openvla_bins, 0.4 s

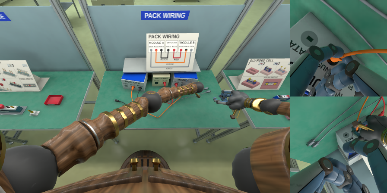R 543 7 803, -30 -15 94, -30 -92 -25, 0, tips 0 35 114, 25 0 179, 0 -8 139, -25 0 179. L 376 -94 1039, 4 -11 99, -4 99 11, 0, tips 0 -34 114, 11 12 177, 0 9 139, -12 12 177. Base. Head 0 56. Camera 878, 0 -56 -83

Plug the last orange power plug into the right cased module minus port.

128 128 128 128 128 128 0 128 128 128 128 128 128 128 128 128 128 128 128 126 127 128 128 128 128 0 128 128 128 128 128 128 128 128 128 128 128 128 128 128 128 128 128
